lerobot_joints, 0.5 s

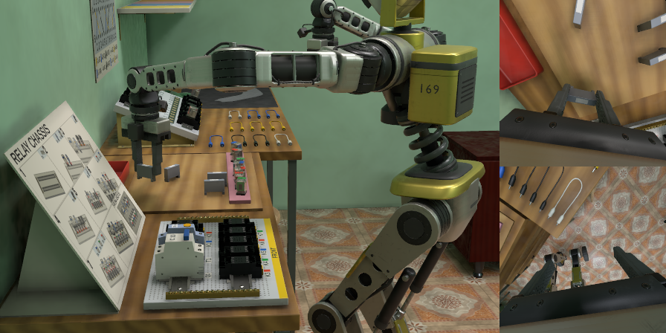R joints 82 56 -59 115 -84 114 -121, 384 -243 204, 0 0 -100, 0 -100 0, 110. L joints 101 65 -112 79 -83 80 -77, 473 444 76, 1 0 -100, -100 -2 -1, 47. Torso joints 358. Base. Camera -574 1546 515, 54 -79 -28, -83 -56 -1
{"right_j1.pos": 81.8, "right_j2.pos": 55.6, "right_j3.pos": -59.4, "right_j4.pos": 114.7, "right_j5.pos": -84.0, "right_j6.pos": 113.6, "right_j7.pos": -120.8, "right_grip.pos": 100, "left_j1.pos": 101.5, "left_j2.pos": 65.4, "left_j3.pos": -111.6, "left_j4.pos": 79.2, "left_j5.pos": -83.3, "left_j6.pos": 79.7, "left_j7.pos": -76.6, "left_grip.pos": 43, "t1.pos": 357.6, "forward.pos": 0.0, "left.pos": 0.0, "turn_left.pos": 0.0}

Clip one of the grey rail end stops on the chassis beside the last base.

{"right_j1.pos": 81.8, "right_j2.pos": 55.7, "right_j3.pos": -59.4, "right_j4.pos": 114.8, "right_j5.pos": -84.0, "right_j6.pos": 113.5, "right_j7.pos": -120.8, "right_grip.pos": 100, "left_j1.pos": 106.8, "left_j2.pos": 90.3, "left_j3.pos": -109.8, "left_j4.pos": 103.3, "left_j5.pos": -91.4, "left_j6.pos": 86.5, "left_j7.pos": -62.0, "left_grip.pos": 33, "t1.pos": 357.9, "forward.pos": 0.0, "left.pos": 0.0, "turn_left.pos": 0.0}
